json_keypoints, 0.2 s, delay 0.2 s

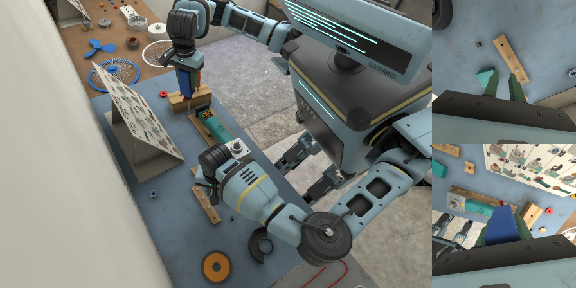R 469 -279 278, 0 0 -100, 64 -77 0, 42. L 506 56 89, 0 0 -100, 80 -60 0, 23. Base. Camera 662 385 861, -25 -54 -81, -92 39 3
{"right": {"points": [469.2, -279.4, 398.3, 449.3, -255.8, 278.3, 489.0, -303.2, 278.3]}, "left": {"points": [505.8, 55.9, 209.1, 522.9, 42.8, 89.1, 488.5, 68.5, 89.1]}, "base": [0.0, 0.0, 0.000]}

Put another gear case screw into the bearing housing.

{"right": {"points": [468.7, -279.4, 399.2, 452.1, -259.6, 279.2, 485.4, -299.3, 279.2]}, "left": {"points": [528.1, 70.5, 176.6, 544.0, 58.3, 56.6, 512.0, 82.2, 56.6]}}
